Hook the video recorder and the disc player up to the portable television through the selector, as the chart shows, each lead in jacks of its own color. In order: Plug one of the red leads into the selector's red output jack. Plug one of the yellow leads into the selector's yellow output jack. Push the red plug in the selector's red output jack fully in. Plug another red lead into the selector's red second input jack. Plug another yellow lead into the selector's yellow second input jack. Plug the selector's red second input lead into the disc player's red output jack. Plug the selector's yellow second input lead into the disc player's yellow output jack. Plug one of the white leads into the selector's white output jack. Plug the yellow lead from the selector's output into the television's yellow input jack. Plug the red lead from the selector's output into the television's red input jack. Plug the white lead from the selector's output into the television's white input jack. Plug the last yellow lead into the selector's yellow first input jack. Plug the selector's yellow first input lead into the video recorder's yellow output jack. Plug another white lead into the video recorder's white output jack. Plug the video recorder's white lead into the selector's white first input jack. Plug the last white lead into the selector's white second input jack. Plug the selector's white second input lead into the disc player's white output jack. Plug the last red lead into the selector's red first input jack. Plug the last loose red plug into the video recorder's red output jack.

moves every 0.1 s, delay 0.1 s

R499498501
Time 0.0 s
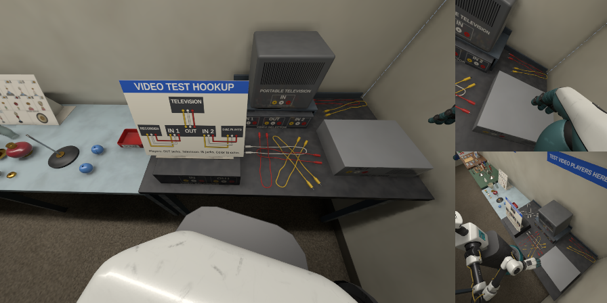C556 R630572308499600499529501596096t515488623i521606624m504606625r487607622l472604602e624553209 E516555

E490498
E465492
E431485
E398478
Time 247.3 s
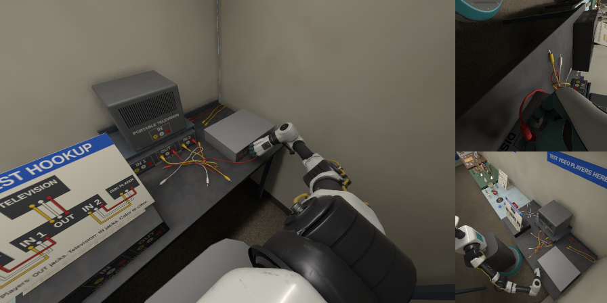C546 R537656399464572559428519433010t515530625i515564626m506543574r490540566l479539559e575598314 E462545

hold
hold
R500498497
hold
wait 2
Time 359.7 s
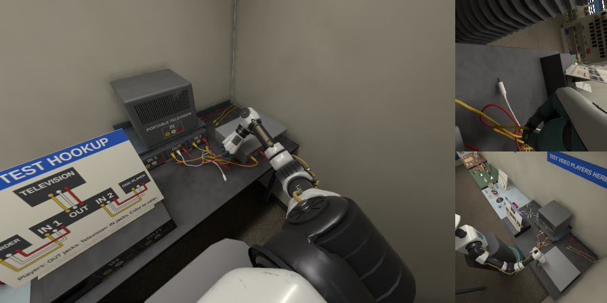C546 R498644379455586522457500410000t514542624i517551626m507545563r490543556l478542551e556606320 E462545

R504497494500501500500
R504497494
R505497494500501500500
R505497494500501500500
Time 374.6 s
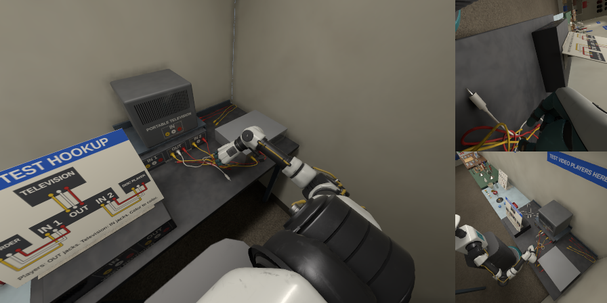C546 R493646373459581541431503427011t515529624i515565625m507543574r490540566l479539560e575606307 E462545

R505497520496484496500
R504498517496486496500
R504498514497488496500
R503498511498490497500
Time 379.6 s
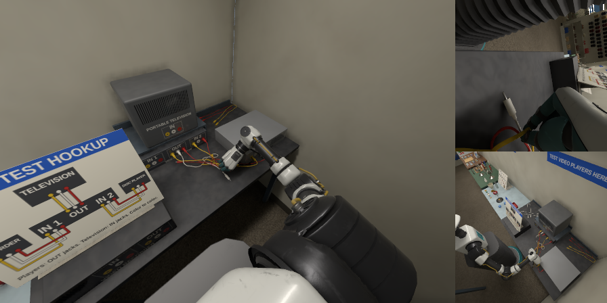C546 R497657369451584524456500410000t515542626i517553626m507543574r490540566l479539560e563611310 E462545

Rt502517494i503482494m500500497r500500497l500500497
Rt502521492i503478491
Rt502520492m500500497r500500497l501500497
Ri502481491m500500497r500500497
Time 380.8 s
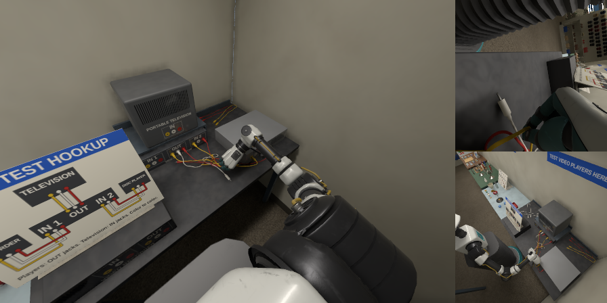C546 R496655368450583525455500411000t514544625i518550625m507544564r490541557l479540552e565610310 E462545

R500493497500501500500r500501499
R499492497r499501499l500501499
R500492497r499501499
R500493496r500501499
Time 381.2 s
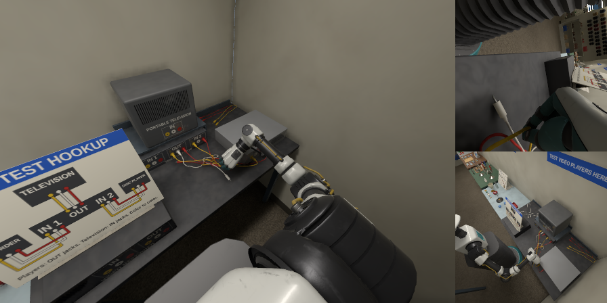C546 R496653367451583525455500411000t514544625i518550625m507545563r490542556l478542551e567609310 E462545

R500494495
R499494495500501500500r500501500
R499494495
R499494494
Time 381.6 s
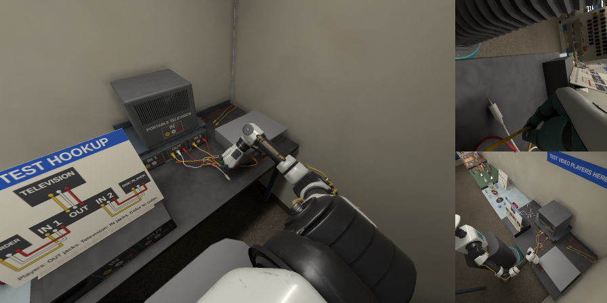C546 R496651366451583525454500411000t514544625i518550625m507545563r490543556l478542551e569608310 E462545

R499494494
R500495494
R499495493500501500500
R499495493
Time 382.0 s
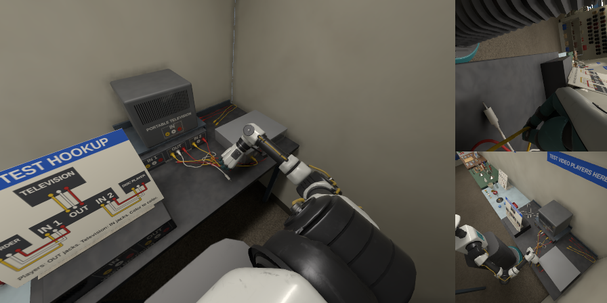C546 R496649364451583526454500411000t514544625i518550625m507545563r490543556l478542551e572607309 E462545

R499495492
R500496492
R500497492
R500497492
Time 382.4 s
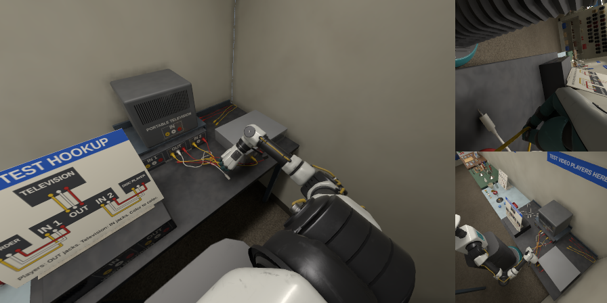C546 R496648362451583526453500412000t514544625i518550625m507545563r490543556l478542551e574605308 E462545

R500497492500501501500
R500496492
R500496492
R500496492
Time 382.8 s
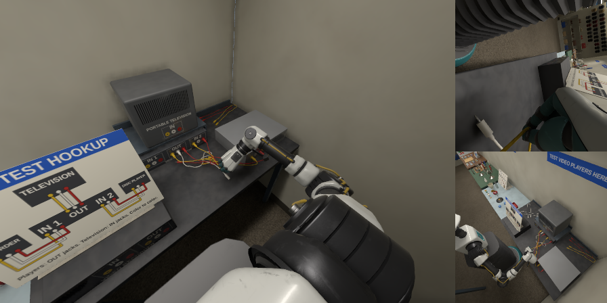C546 R496647359451583527452500412000t514544625i518550625m507545563r490543556l478542551e577604307 E462545

R500497491
R500497491
R500498500
hold
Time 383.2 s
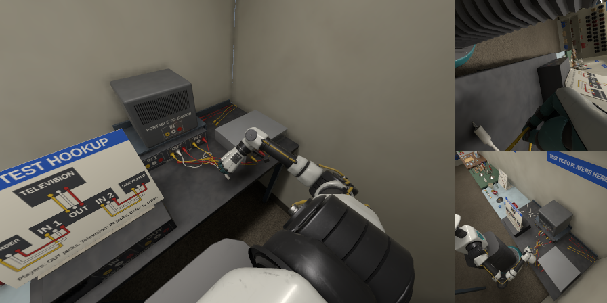C546 R496647357451583527452500412000t514544625i518550625m507545563r490543556l478542551e580602307 E462545

hold
hold
hold
hold
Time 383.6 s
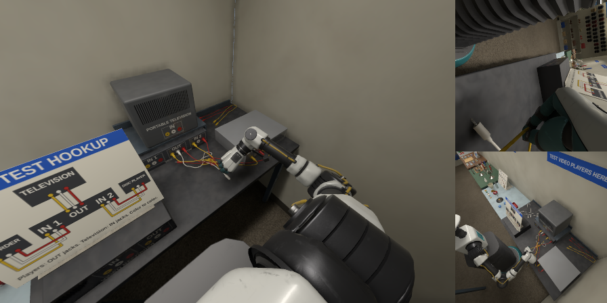C546 R496647358451583527452499412000t514544625i518550625m507545563r490543556l478542551e578603307 E462545

R499496501501502499500
R498493503501503499500
R497489505500504499500
R496487507500504499500
R495486509500505499500
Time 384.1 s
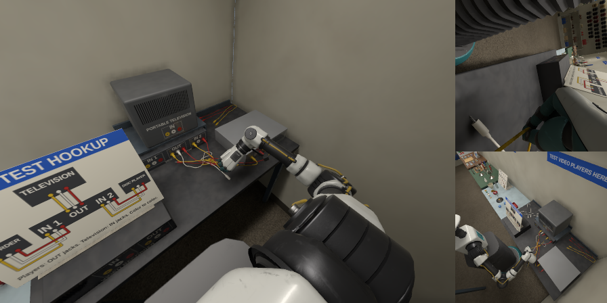C546 R495645360453583529449500414000t514544625i518550625m507545563r490543556l478542551e578603308 E462545

R494486509500505499500
R494485511500505499500
R495486512500504499500
R495486513500503499500
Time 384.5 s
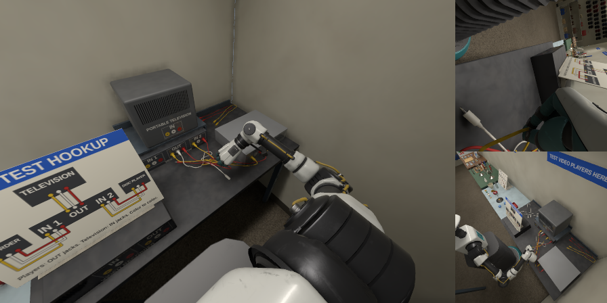C546 R494640364456584531443501418000t514544625i518550625m507545563r490543556l478542551e576602310 E462545

R494486512499503499500
R494487511
R494489509500502499500
R496492506
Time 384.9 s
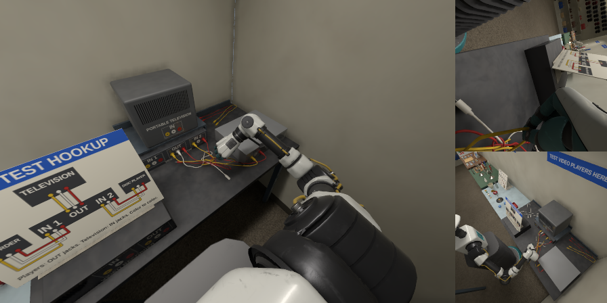C546 R492635369458585532440501420000t514544625i518550625m507545563r490543556l478542551e571603313 E462545

R497494504
hold
R499497500500501500500
hold
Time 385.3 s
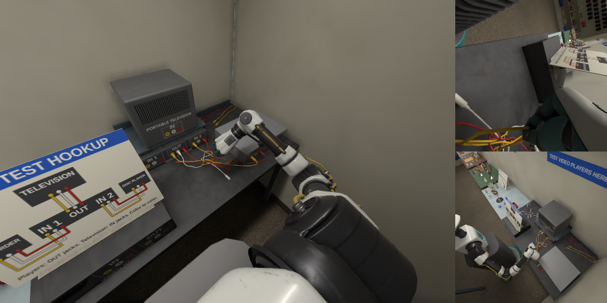C546 R491634372459585533439501420000t514544625i518550625m507545563r490543556l478542551e568604315 E462545

hold
hold
R500497498
R500495498
R500493498
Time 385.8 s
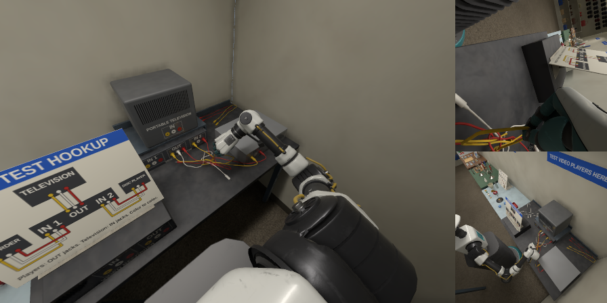C546 R491633372459585533439501421000t514544625i518550625m507545563r490543556l478542551e568604314 E462545

R500492498
R500492497
R500492497
R500493497
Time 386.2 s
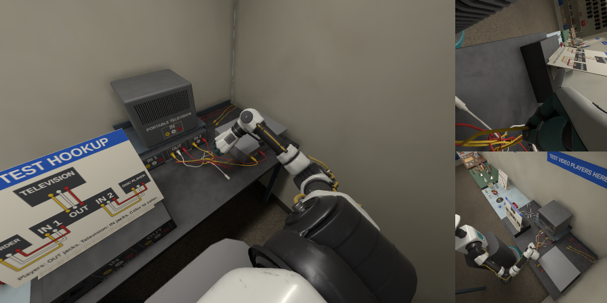C546 R491631371459585533439501421000t514544625i518550625m507545563r490543556l478542551e570603315 E462545

R500492497
R500492497500499500500
R500492497
R500492498
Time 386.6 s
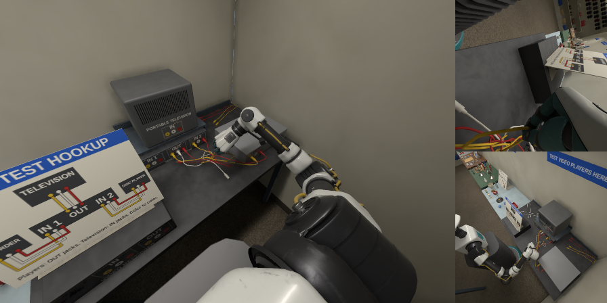C546 R491629371459585533439501421000t514544625i518550625m507545563r490543556l478542551e571601315 E462545

R500492498
R500492497
R500492497
R500491497
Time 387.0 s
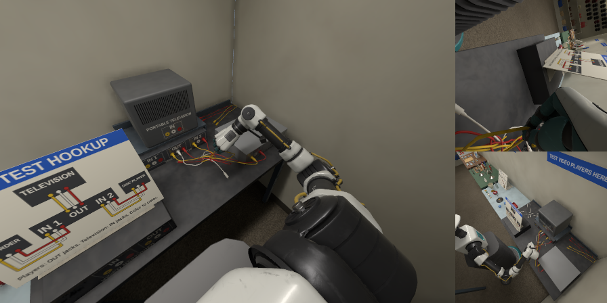C546 R491626370459585532439501420000t514544625i518550625m507545563r490543556l478542551e572600316 E462545

R500491498
R500491498
R499492498
R499492497
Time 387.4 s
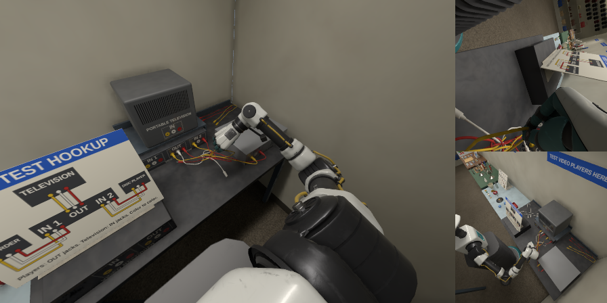C546 R491624370459585532439501421000t514544625i518550625m507545563r490543556l478542551e572598316 E462545

R500492496
R500491496
R501491496
hold
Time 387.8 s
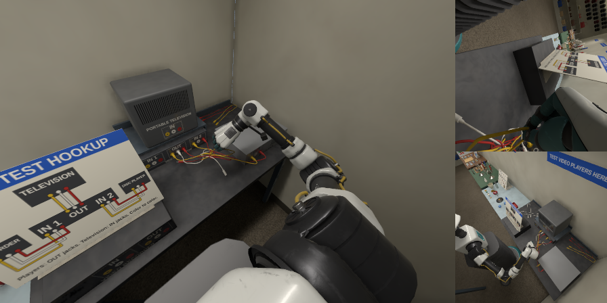C546 R491622369459585532439501420000t514544625i518550625m507545563r490543556l478542551e573597317 E462545

R500495497
hold
hold
hold
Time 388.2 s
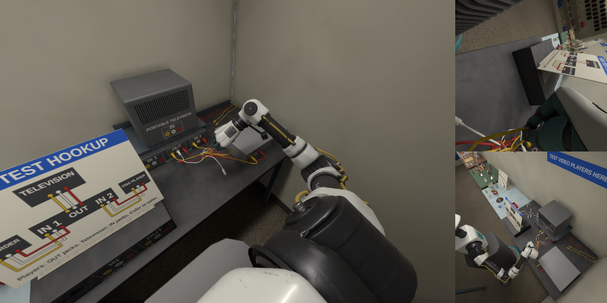C546 R491621369459585532439501421000t514544625i518550625m507545563r490543556l478542551e574596317 E462545

R498501498
R496505499
R493510500501500501500
R491513502501500502500
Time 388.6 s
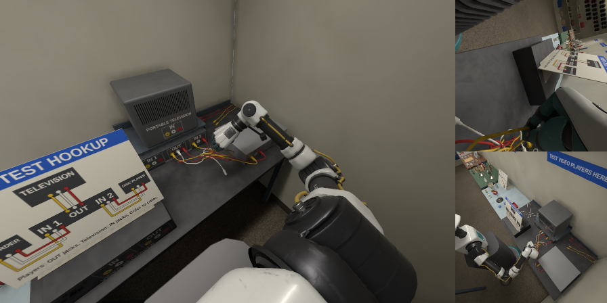C546 R490622369459585532439501420000t514544625i518550625m507545563r490543556l478542551e572598317 E462545

R488516502501500502500
R487517502501500502500
R486516502
R485515501501499501500
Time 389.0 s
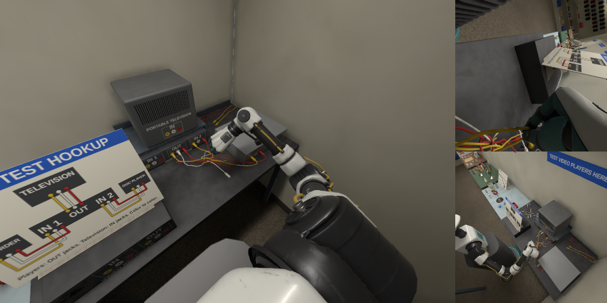C546 R486629371457584533439500420000t514544625i518550625m507545563r490543556l478542551e566605315 E462545

R482513500502499502500
R480512500502499502500
R480510500
R480509499501499501500
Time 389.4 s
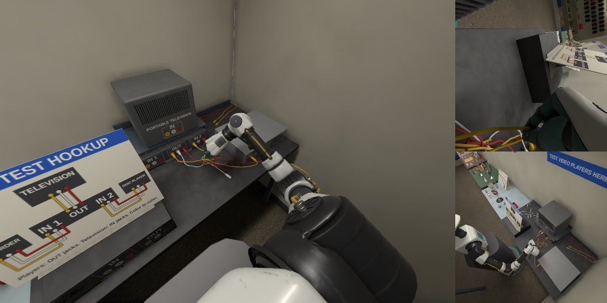C546 R478635372454582534440500420000t514544625i518550625m507545563r490543556l478542551e557611314 E462545

R480509499501498501500
R480509499502498502500
R480509499
R480509498501499501500
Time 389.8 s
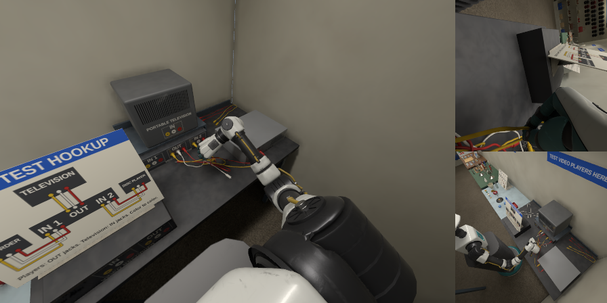C546 R471639372452581534442500418000t514544625i518550625m507545563r490543556l478542551e547616312 E462545

R482508498501499501500
R485506498
R489505498501500501500
R492502498
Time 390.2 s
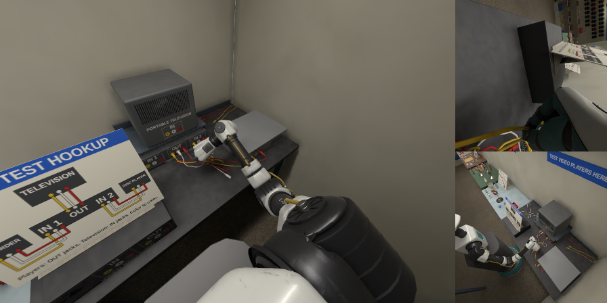C546 R464643371451580534443500418000t514544625i518550625m507545563r490543556l478542551e539619311 E462545

hold
R498498499
hold
hold
hold
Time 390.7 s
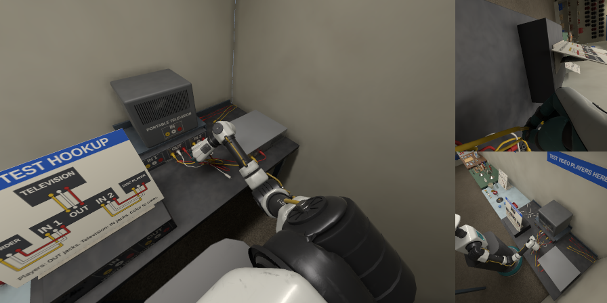C546 R462644371450579535443500418000t514544625i518550625m507545563r490543556l478542551e537619310 E462545

R498498498
R496498497
R494498497
R493497497
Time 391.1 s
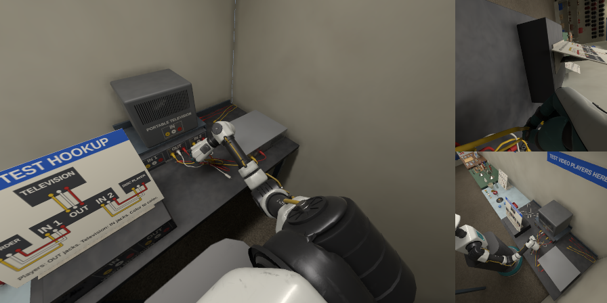C546 R462644371450579535443500418000t514544625i518550625m507545563r490543556l478542551e536619310 E462545

R493497497
R494497496
R494497496
R494497496
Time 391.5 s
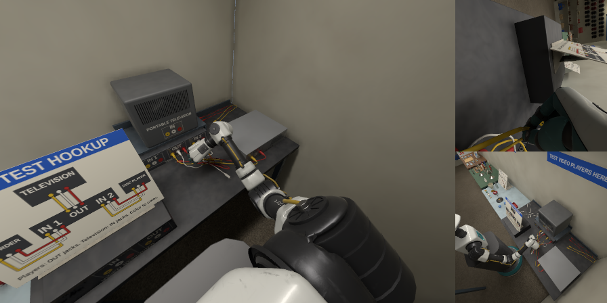C546 R459643370450579535443500418000t514544625i518550625m507545563r490543556l478542551e534620309 E462545

R493497496
R493498496
R493498496
R494498496
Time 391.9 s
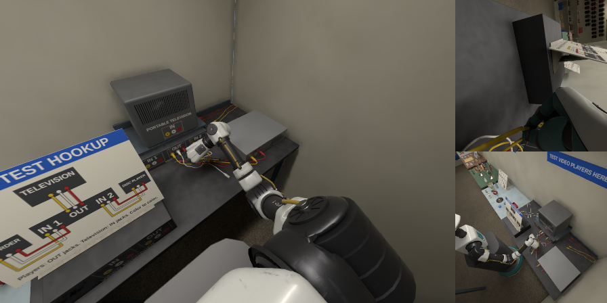C546 R457643369450579535443500418000t514544625i518550625m507545563r490543556l478542551e531620309 E462545

R494498496500499501500
R493498496
R493497496
R492497496
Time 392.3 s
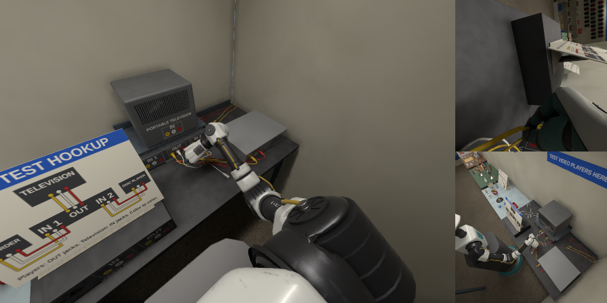C546 R455643369450579534444500417000t514544625i518550625m507545563r490543556l478542551e529621308 E462545

R492497496501500500500
R492497496
R492496496
R492496496
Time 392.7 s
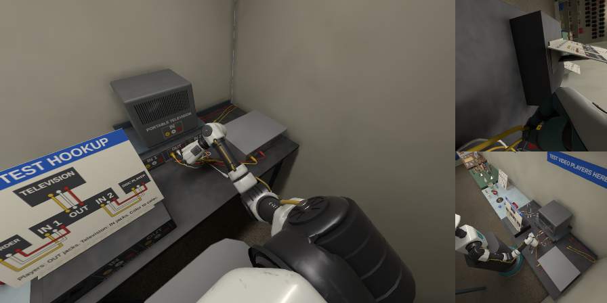C546 R452643368450579535443501418000t514544625i518550625m507545563r490543556l478542551e527621307 E462545

R492496496
R491497496
R491497495
R491497495
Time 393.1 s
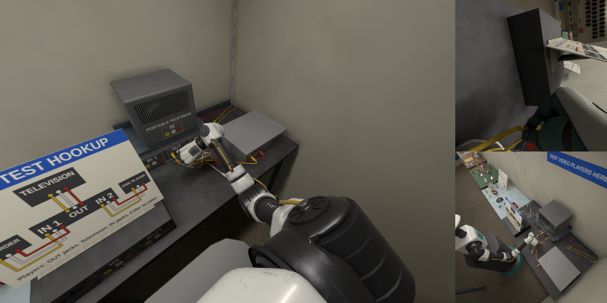C546 R450643367450579535443501418000t515543625i518550625m507545563r490543556l478542551e524621306 E462545

R502497499
Rt502521492
hold
hold
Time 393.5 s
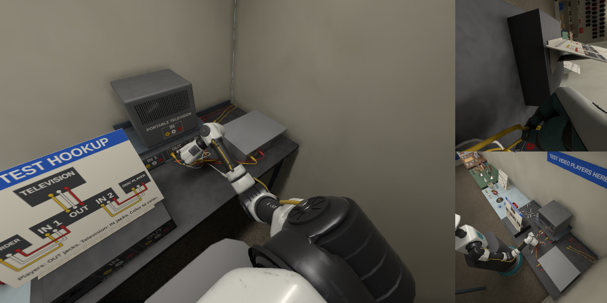C546 R451643367450579535443501418000t515543625i518549625m507545563r490543556l478542551e525621307 E462545

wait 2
R498498498
R496496497
R495495496
R494495496
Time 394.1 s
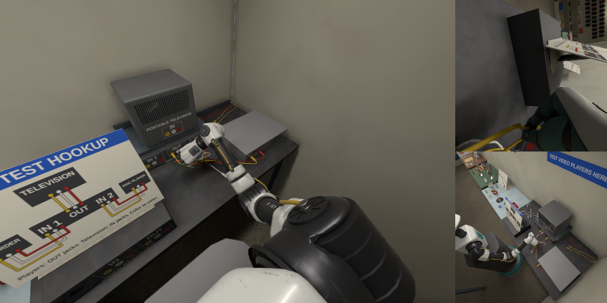C546 R450642367450579535443501417000t515543625i518549625m507545563r490543556l478542551e524621307 E462545

R494495496
R494494495
R494494495
R493494495
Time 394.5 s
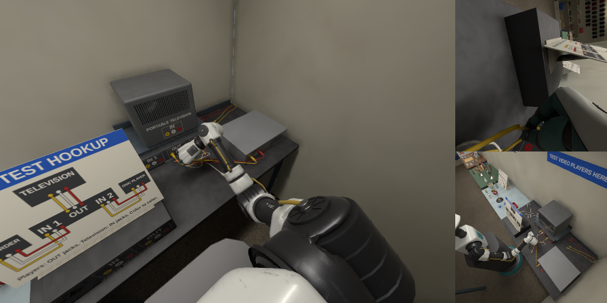C546 R449641366450579535443501418000t515543625i518549625m507545563r490543556l478542551e523621306 E462545

R493493495
R500498499500500500500
R501500500
hold
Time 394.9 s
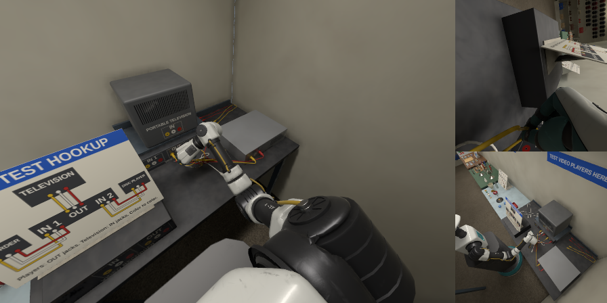C546 R448641366451580535443501418000t515543625i518549625m507545563r490543556l478542551e522622306 E462545

R498498498500499501500
hold
hold
R502496500
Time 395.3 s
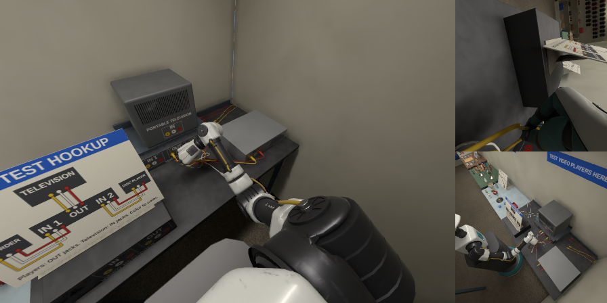C546 R449641366451580535443501418000t515543625i518549625m507545563r490543556l478542551e523621306 E462545

R507495502500500501500
R514494504
R518494505500501500500
R521494507499502499500
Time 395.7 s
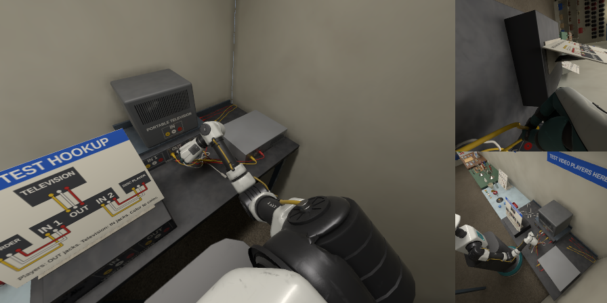C546 R452640367450579535443500418000t514543625i518549625m507545563r490543556l478542551e526621308 E462545

R523494507499502499500
R523494507
R523494507500502499500
R523494508499502499500
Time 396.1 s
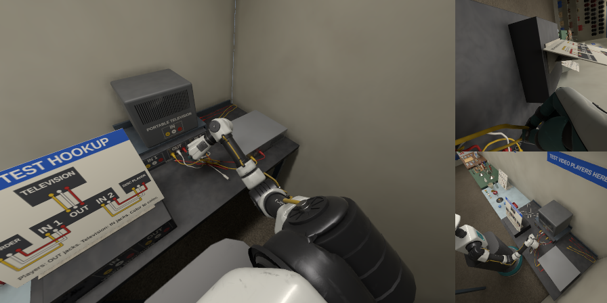C546 R461639370452580535442500419000t514544625i518550625m507545563r490543556l478542551e535619310 E462545

R523494508499503499500
R522494508499503499500
R522493508499503499500
R523492509499503499500
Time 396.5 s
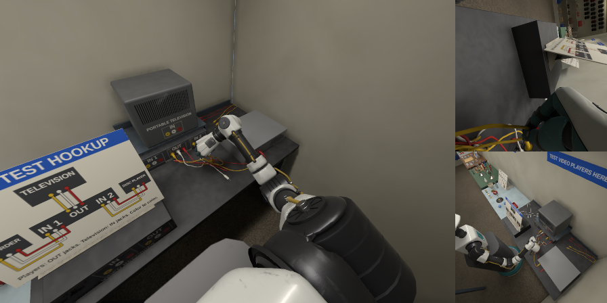C546 R470637374454581536439500421000t514544625i518550625m507545563r490543556l478542551e544616313 E462545

R523492509499503499500
R522492509499503498500
R521492509499503498500
R518493508499503499500
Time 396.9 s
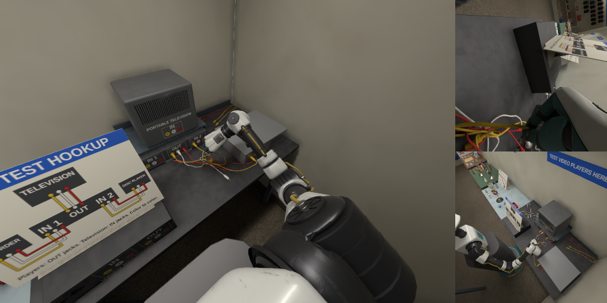C546 R479634378457583536435500424000t514544625i518550625m507545563r490543556l478542551e553611316 E462545

R516494507
R512495505500502499500
R508495503
R504496500
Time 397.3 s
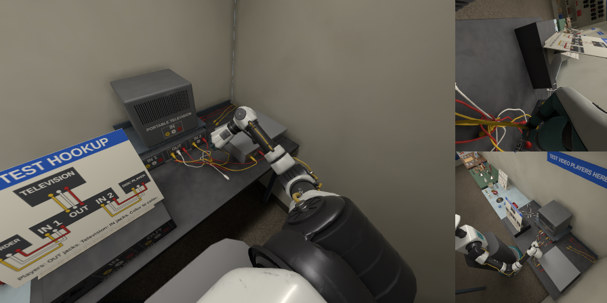C546 R486633382459584537433500426000t514544625i518550625m507545563r490543556l478542551e558607317 E462545

hold
hold
hold
R500497499
R500494498
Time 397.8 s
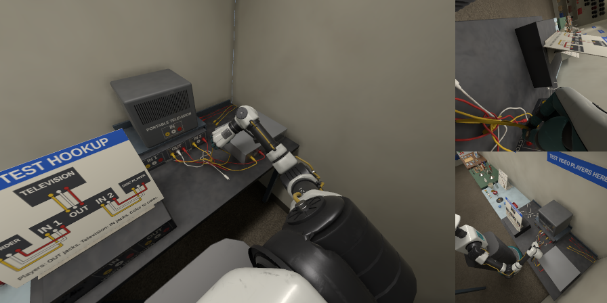C546 R487632382460584537432500426000t514544625i518550625m507545563r490543556l478542551e559606318 E462545

R500492498
R500492497
R499492498
R499492498
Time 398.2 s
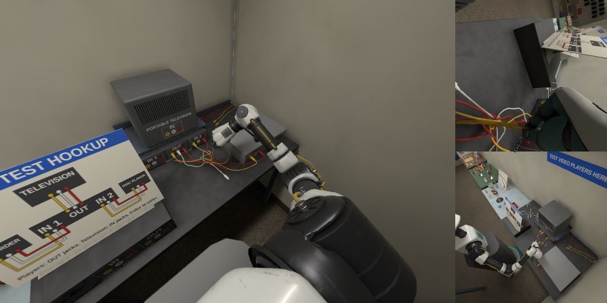C546 R487630381460584537432500426000t514544625i518550625m507545563r490543556l478542551e560606318 E462545

R499492498499500500500
R499492498
R499491497
R499492497
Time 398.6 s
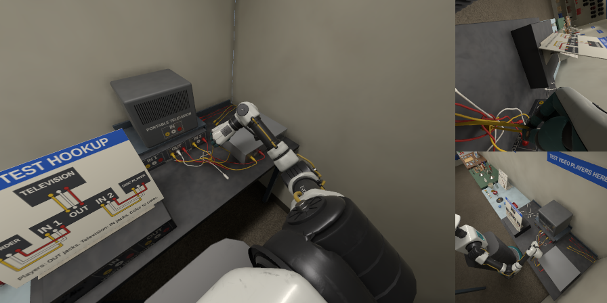C546 R487628381460584536432500426000t514544625i518550625m507545563r490543556l478542551e560605318 E462545

R500492498
R500492498
R499491498
R499492498
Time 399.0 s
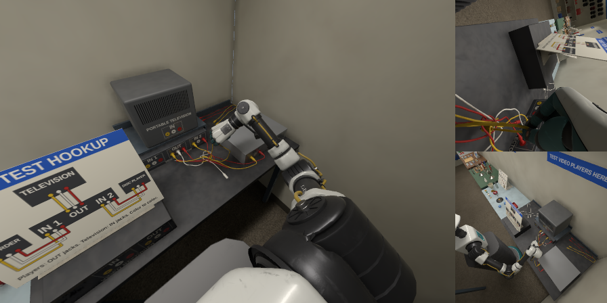C546 R487625381460584536432500426000t514544625i518549625m507545563r490543556l478542551e561604319 E462545

R499492498
R499492497500501499500
R500491497
R500492497
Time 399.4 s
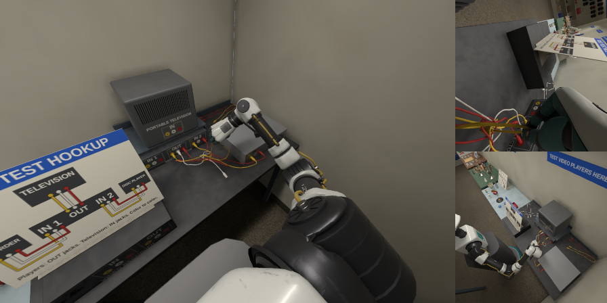C546 R486623380461584537432500427000t514544625i518549625m507545563r490543556l478542551e561603320 E462545

R500492497
R499491497
R500491497
R500491497
